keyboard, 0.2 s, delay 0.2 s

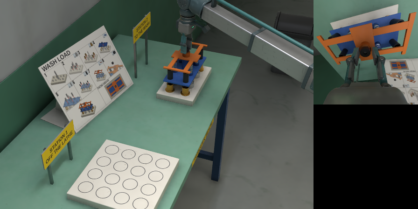R 129 973 1746, 0 100 1, -53 0 -85, 35. Base. Camera 1138, 0 59 81, 100 0 0

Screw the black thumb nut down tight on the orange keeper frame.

> q11 x1
